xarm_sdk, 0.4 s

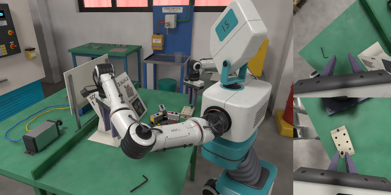R 389 -235 62, -1 1 -100, 99 -17 -1, 24. L 380 440 198, 0 0 -100, 99 -16 0, 50. Base. Camera -234 885 697, 61 -67 -42, -74 -67 -2
right.set_servo_cartesian([389.1, -235.4, 62.2, -179.6, -0.3, 80.5])
right.set_gripper_position(158)
left.set_servo_cartesian([379.6, 440.4, 198.4, 180.0, 0.1, 80.8])
left.set_gripper_position(330)
base.move(0.0, 0.0, 0.0)

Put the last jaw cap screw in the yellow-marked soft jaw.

right.set_servo_cartesian([388.9, -236.7, 49.3, -180.1, -0.2, 81.0])
right.set_gripper_position(0)
base.move(-0.1, 0.0, 0.0)
